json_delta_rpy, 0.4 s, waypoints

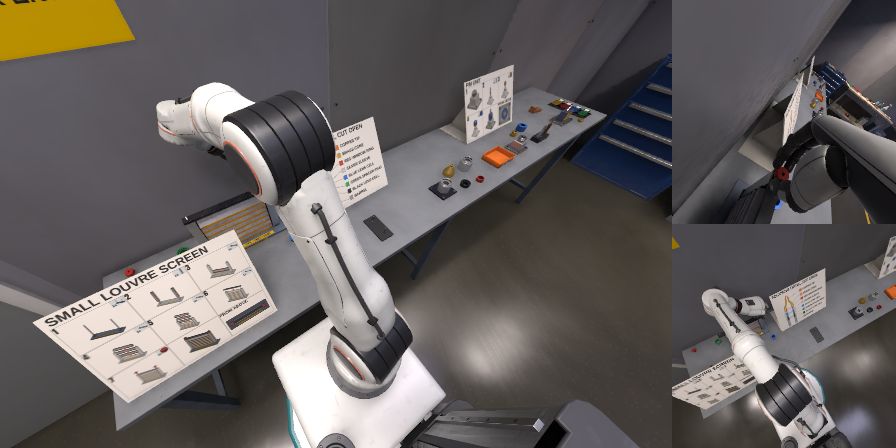R 642 -19 233, 0 0 -100, 1 -100 0, 17, tips 22 48 176, 34 83 178, 9 89 178, -14 61 80, -31 59 72. Base. Head -34 52. Camera 5 114 778, 51 -34 -79, -56 -83 0

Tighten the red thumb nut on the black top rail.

{"arm": {"position": {"x": -0.6, "y": 0.4, "z": 0.3}, "rotation": {"roll": 0.0, "pitch": 0.2, "yaw": 0.2}, "grip": 0.12, "thumb": {"thumb_x": 0.0, "thumb_y": -1.0, "thumb_z": 0.0}, "index": {"index_x": 0.0, "index_y": 0.1, "index_z": 0.1}, "middle": {"middle_x": -0.1, "middle_y": 0.1, "middle_z": 0.0}, "ring": {"ring_x": -0.2, "ring_y": -0.2, "ring_z": -0.5}, "little": {"little_x": 0.5, "little_y": 0.0, "little_z": 0.0}}, "base": {"forward": 0.0, "left": 0.2, "turn_left": 0.0}}
